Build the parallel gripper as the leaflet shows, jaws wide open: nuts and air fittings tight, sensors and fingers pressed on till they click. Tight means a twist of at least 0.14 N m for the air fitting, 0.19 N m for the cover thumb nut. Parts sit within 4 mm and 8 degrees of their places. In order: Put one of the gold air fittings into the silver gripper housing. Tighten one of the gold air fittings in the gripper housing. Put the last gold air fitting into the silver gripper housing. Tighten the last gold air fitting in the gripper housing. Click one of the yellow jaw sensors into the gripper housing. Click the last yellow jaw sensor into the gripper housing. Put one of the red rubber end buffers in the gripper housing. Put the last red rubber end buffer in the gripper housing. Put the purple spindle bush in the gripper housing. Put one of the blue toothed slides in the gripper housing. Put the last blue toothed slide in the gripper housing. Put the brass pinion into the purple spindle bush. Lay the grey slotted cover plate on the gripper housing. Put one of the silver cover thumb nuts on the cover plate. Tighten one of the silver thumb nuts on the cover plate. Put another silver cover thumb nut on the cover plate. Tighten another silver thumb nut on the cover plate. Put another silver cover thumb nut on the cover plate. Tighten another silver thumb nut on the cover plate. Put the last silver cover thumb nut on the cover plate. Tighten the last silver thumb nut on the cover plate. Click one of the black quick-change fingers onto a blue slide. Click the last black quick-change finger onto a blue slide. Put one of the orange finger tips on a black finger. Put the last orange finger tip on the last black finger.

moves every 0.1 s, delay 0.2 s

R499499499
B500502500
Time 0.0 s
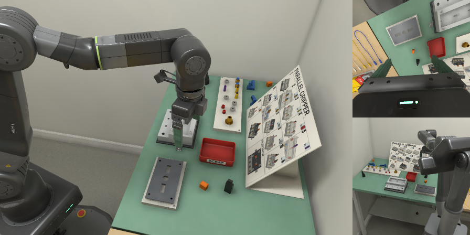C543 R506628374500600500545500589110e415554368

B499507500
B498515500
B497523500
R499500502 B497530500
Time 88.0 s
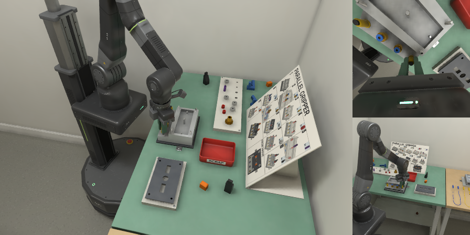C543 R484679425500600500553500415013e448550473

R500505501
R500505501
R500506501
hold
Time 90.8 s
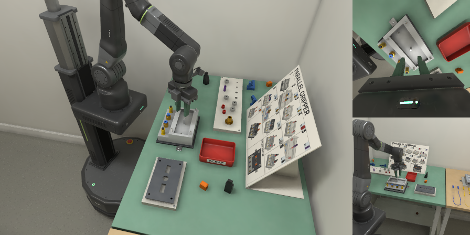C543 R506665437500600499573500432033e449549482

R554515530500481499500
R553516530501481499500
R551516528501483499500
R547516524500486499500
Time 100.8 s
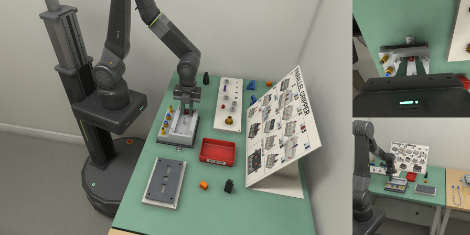C543 R509680453500600500598500479021e457551484

R533472515500486500500
R550492522500483500500
R557511525500482500500
R555520524500481500500
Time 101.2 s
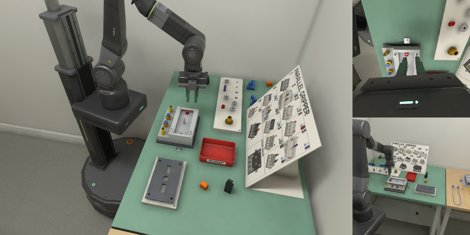C543 R516665456500600500600500492021e451549488

R552524523500482500500
R548525521501484500500
R536524516501489499500
R522522509500494499500
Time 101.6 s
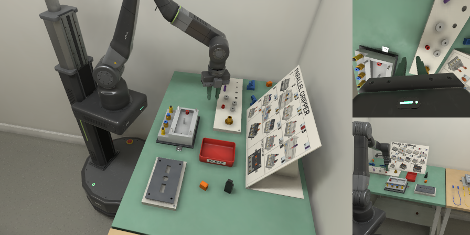C543 R540672467499600499598501519034e471557490

R509515504500497499500
R502508501
hold
hold
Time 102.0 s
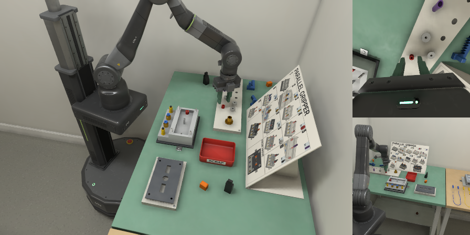C543 R552681472499600500595501531033e483564491

hold
R499507500
R498513500
R498513499
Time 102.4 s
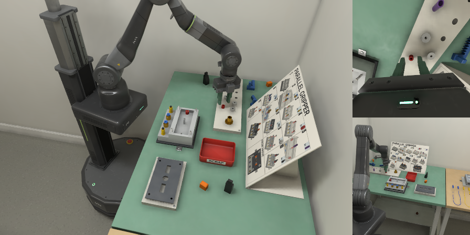C543 R552682472500600500595500531033e483564491

R499509499
R499505500
hold
hold
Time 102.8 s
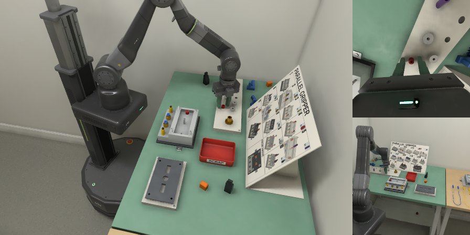C543 R552687472500600500595500531033e486566491

R499499499500500500466
hold
hold
hold
hold
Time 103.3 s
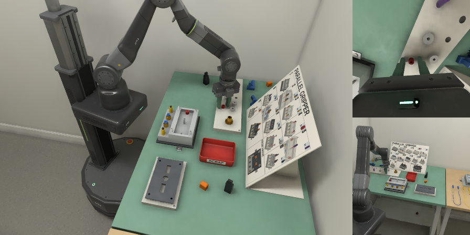C543 R552687471500600500595500531033e486566491

hold
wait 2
R498491500
R496482498
R484479486500504500500
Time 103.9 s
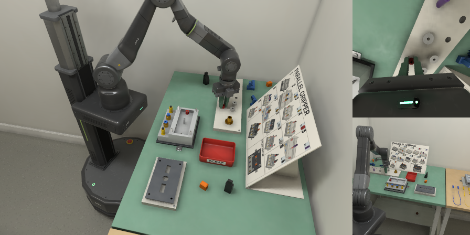C543 R552687471500600500595500531013e486566491

R471482472500508500500
R461485462500511500500
R456487458500513500500
R455489456500514500500
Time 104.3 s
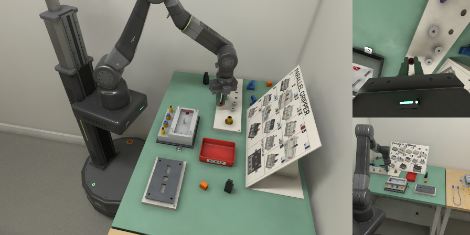C543 R545680465500600500597500525013e479561488

R455491456500515500500
R455492455499515501500
R454492454499515501500
R454492456499514500500
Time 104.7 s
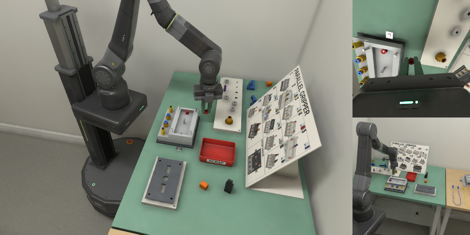C543 R527675447501600501600499504013e466555481

R457494461500512500500
R468500471500509501500
R480507481499505501500
R490508491499502501500
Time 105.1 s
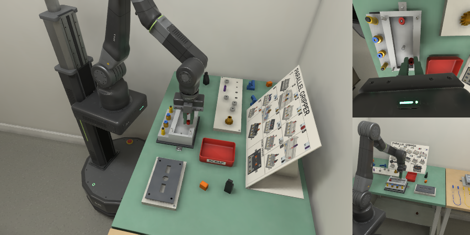C543 R508672428501600501599499484013e456552475

R497505497
R499502500
R500502501
hold
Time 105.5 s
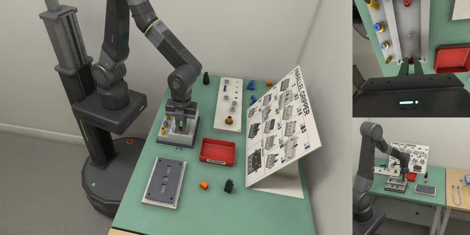C543 R502675423500600500598500479013e456553472

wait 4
R500500501
hold
hold
R499499501
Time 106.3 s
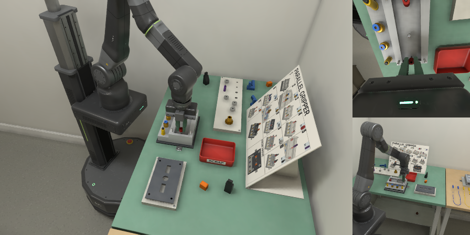C543 R502676423500600500598500479013e457553471

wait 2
R499502500
R500504500
R500504500
R500504500
R499503500
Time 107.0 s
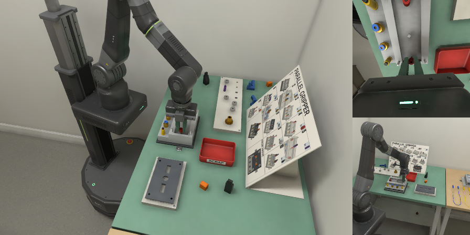C543 R502677423500600500598500479013e457553471

R499502501
R499501500
hold
R498500500
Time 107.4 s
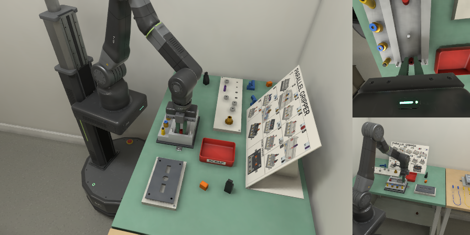C543 R502678423500600500598500479013e458554470

R498500501
R498501502
hold
R499501502
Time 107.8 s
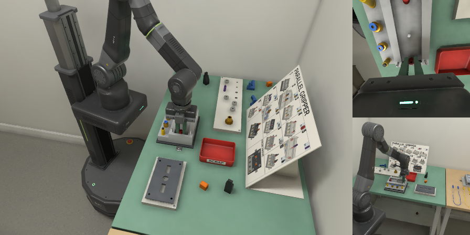C543 R502679423500600500598500479013e458554470

R500502502
hold
R499503501
R499505501
